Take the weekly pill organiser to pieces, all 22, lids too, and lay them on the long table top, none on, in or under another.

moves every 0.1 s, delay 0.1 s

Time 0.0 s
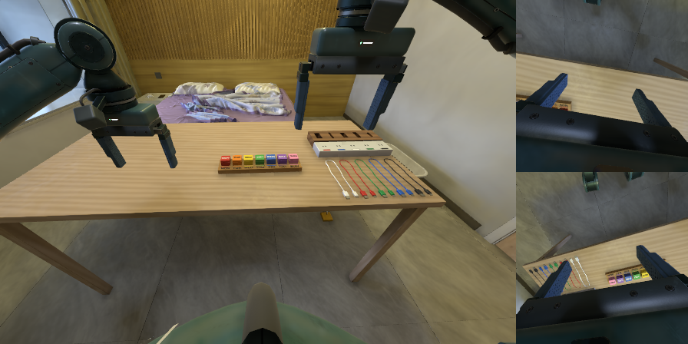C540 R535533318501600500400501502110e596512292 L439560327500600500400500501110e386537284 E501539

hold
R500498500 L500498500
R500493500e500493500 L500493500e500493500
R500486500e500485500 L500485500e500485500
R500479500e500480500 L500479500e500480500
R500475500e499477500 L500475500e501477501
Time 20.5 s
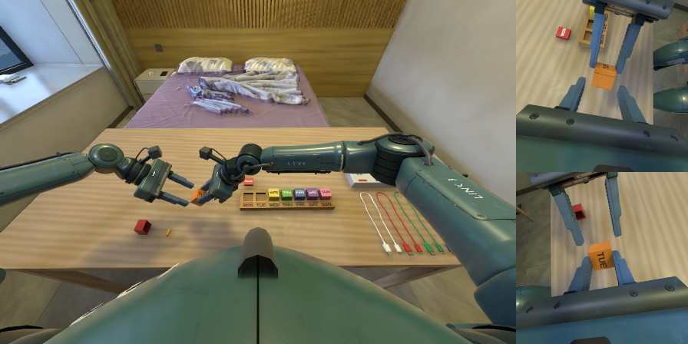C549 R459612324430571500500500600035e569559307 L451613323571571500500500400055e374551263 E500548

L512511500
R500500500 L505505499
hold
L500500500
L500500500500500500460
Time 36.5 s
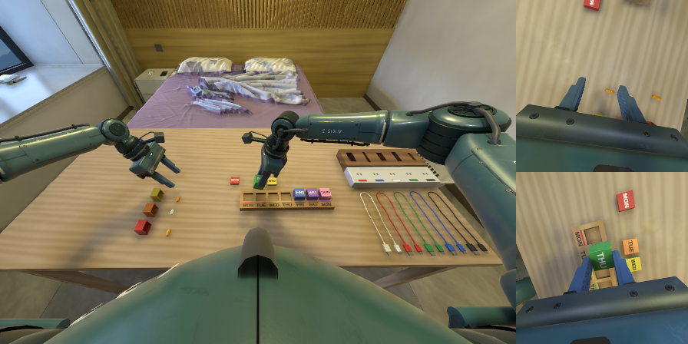C549 R502614341469595499499501600035e583545307 L431617345548588500500500400055e381548277 E500548

R449498509500501516500 L536488509500500483500e508508509
R450497509500500516500 L532489508500500485500e508510508
R450497509500500516500 L520493505500500490500e505506504
R452498509501501516500
R456498508501501515500
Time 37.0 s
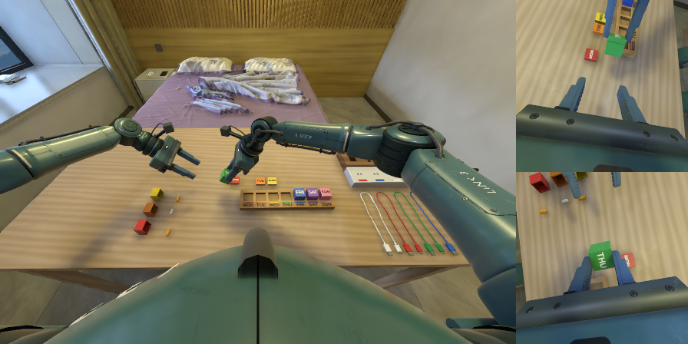C549 R474613346443582499499501600035e569555308 L449611349570571500500500400055e385552281 E500548

R464498507500501512500
R479499505500500507500
hold
R500500500
hold
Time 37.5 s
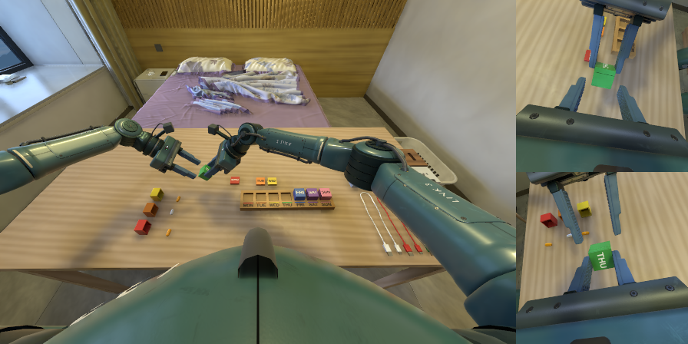C549 R459612349429571499500500600035e558562307 L449611349571571500500500400055e385552281 E500548

hold
L512511500
L523521500
L520519500
L511511500
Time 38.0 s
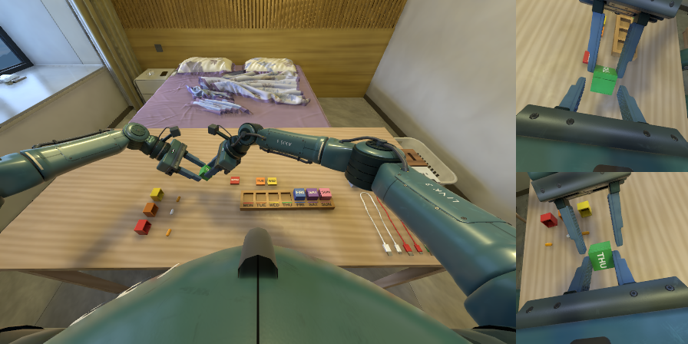C549 R459612349429571500500500600035e559562307 L454616349571571500500500400055e387555283 E500548

L505505500
hold
hold
L500500500500500500460
L500500500500500500460
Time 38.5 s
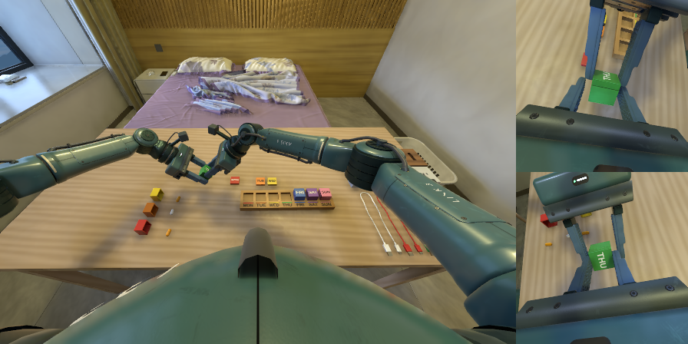C549 R459612349429571500500500600035e559562307 L457619349571571500500500400055e389556284 E500548

L500500500500500500460
L500500500500500500460
L500500500500499500490
L500500500500500500490
R501499500500501500500 L499500500500500500490
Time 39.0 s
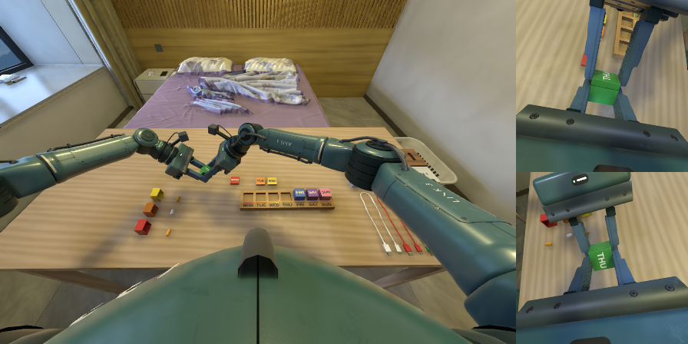C549 R459612349429571500500500600035e559562307 L457619349571571500500500400036e388556284 E500548

R505495500
R512490500500500499500 L497501501501499501500
R526488501500500493500 L482506504500499508500
R539491501500500486500 L467510506500500515500
R547501503500499483500 L460511509500500518500
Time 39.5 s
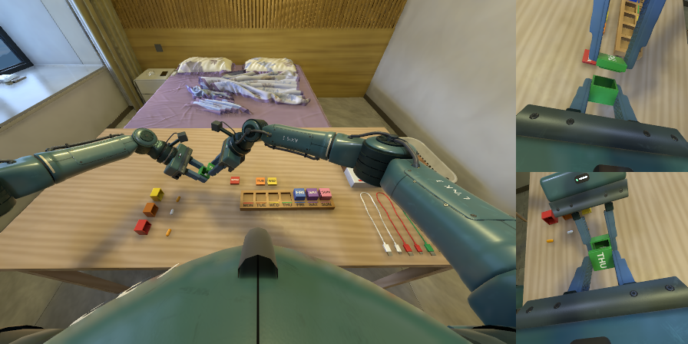C549 R465609349433574500500500600035e564559308 L454620350567574500500500400036e388556284 E500548

R551511506500499484500e519482501 L460511508500500519500e501486506
R553516508500500485500 L464511507500500520500
R554516508500500485500 L469513506500500520500
R553516507499499485500 L478517504500500519500
R553515508500499484500 L485520503500500519500
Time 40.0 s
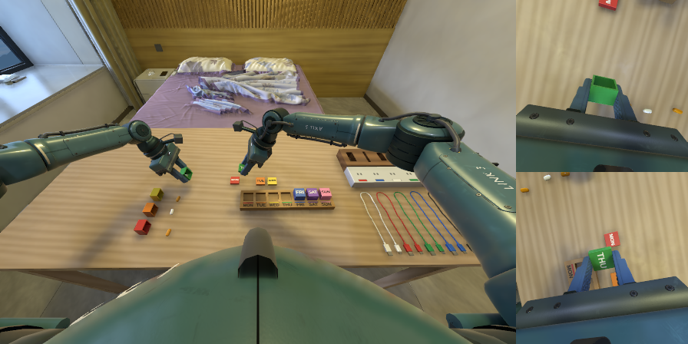C549 R493614352457590500500500600035e575549308 L433626354537593500500500400036e389549287 E500548

R554515508500500484500 L492523502500500519500
R553515508500500485500 L496522501500500518500
R548518507500500485500 L493514500500500518500
R539523505500500485500 L485504500500500519500
R525531503500500487500 L474499500500500519500e509490509
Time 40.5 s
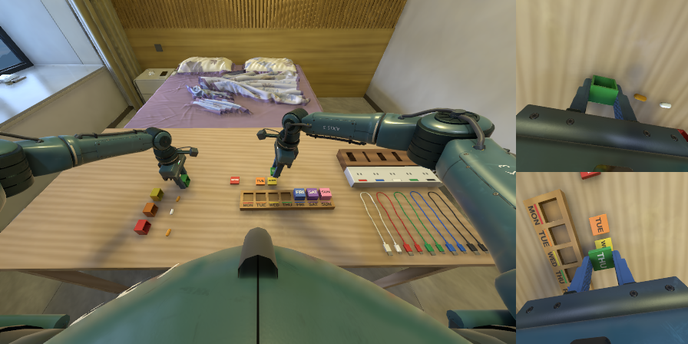C549 R521622356484599500499500600035e582547307 L428637354503600500500500400036e396549294 E500548

R511535502500499489500 L465498500500500517500
R503526501 L461498500500500512500
R500513500501500498514 L463499499500500506500
R500504500501500500511 L475500500500500496500
R500501499500500500500 L488501500500500488500
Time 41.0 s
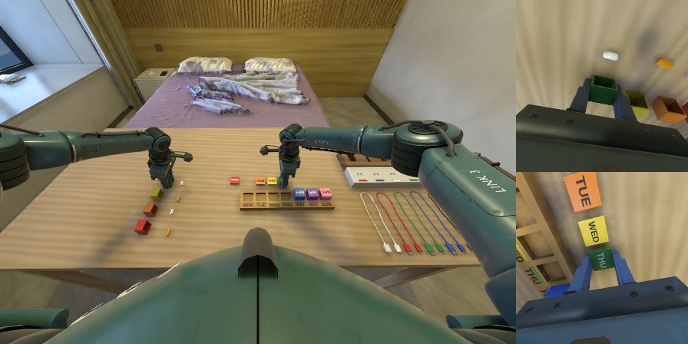C549 R528636357500600500499500600039e576552307 L410636355477597500500500400036e396546294 E500548

L495502500500500485500
R500497500500500500504 L499501500500500485500
R499483500 L500501500500500490500
R500469499
R506463491 L501500500
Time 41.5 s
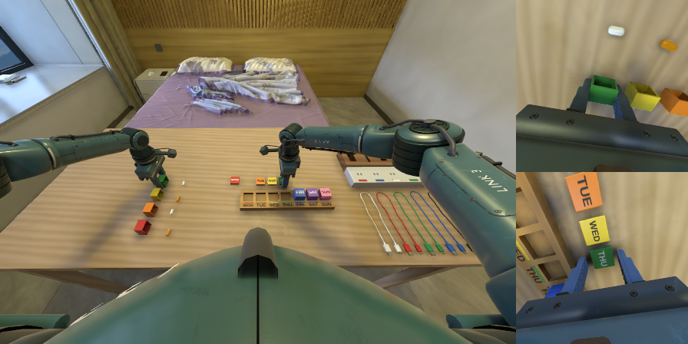C549 R528633357500600500499500600050e577551307 L407637354500600500500500400036e391549289 E500548

R512467480
R518480469e534479489
R521494463
R521501464
R517502470
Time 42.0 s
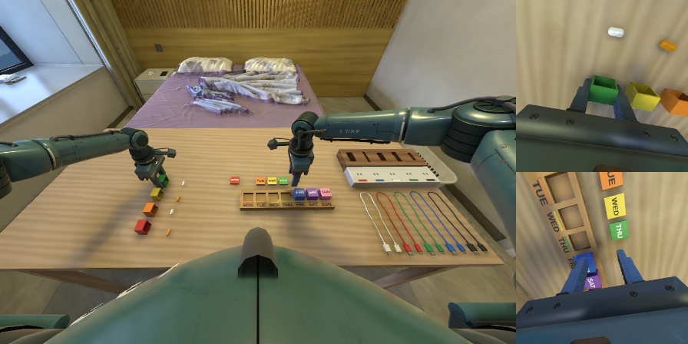C549 R535620345500600501499499600050e592540303 L407637355500600500500500400036e391549289 E500548

R509501483
R503500495
hold
hold
R500510500 L500502500
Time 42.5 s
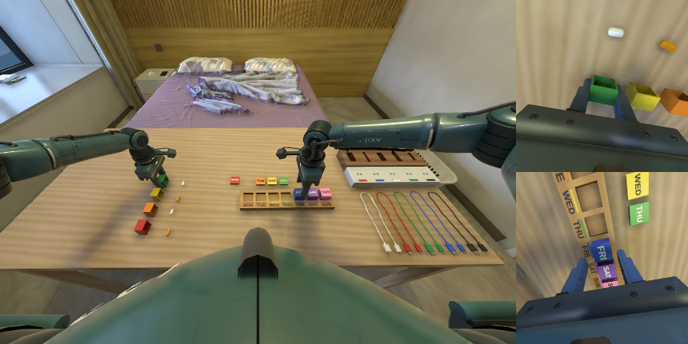C549 R540620337500600500499500600050e599539299 L407637355500600500500500400036e391549289 E500548

R500519500 L500504500
R500518500
R500511500 L500502500
R500505500 L500502500
hold
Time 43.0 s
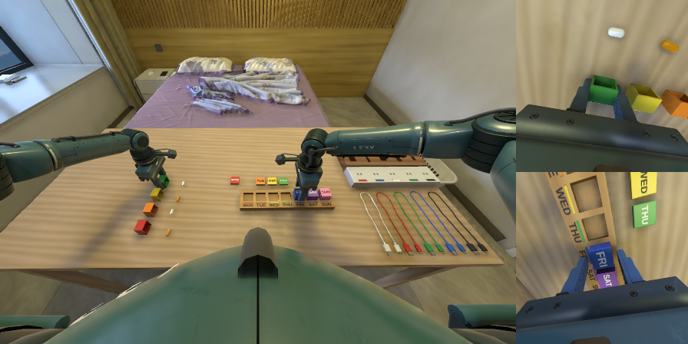C549 R540627337500600500499500600050e598542300 L407638355500600500500500400036e391550289 E500548

hold
R500500500500500500460 L500502500500500500514
R500500500500500500460 L500502500500500500509
R500500501500500500460
hold
